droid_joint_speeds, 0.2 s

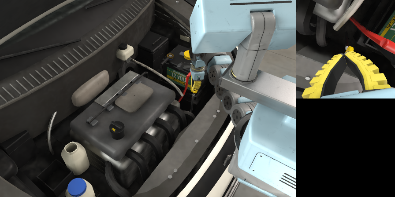R joints 85 26 -23 4 -8 -33 -82, 539 -529 177, 0 0 -100, 67 -74 0, 0. Torso joints 152. Base. Camera 141 392 1135, 42 -55 -73, -81 -59 -2

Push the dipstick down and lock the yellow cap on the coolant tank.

[0.01, 0.00, -0.01, 0.01, -0.01, -0.01, 0.00, 1.00, -0.071, 0.000, 0.000, 0.00]
